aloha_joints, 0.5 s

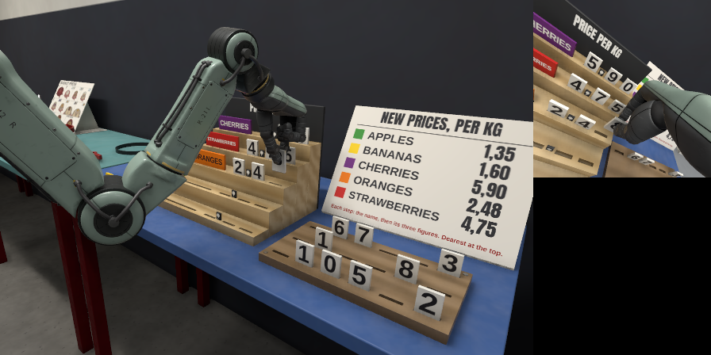R joints 10 27 119 13 -104 -11, 658 -35 177, 12 1 -99, 98 16 12, 0, tips 19 45 149, 22 66 151, 8 52 82, -14 49 72. Torso joints 558. Base. Camera 189 -633 369, 56 77 -31, 81 -58 2
[0.177, 0.470, 2.082, 0.234, -1.807, -0.194, 0.00, 0.019, 0.045, 0.149, 0.022, 0.066, 0.151, 0.008, 0.052, 0.082, -0.014, 0.049, 0.072, 0.558, 0.000, 0.000, 0.000]

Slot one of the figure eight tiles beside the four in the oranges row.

[0.162, 0.430, 2.079, 0.226, -1.764, -0.188, 0.00, 0.020, 0.050, 0.148, 0.023, 0.059, 0.149, 0.008, 0.052, 0.082, -0.014, 0.049, 0.073, 0.558, 0.000, 0.000, 0.000]
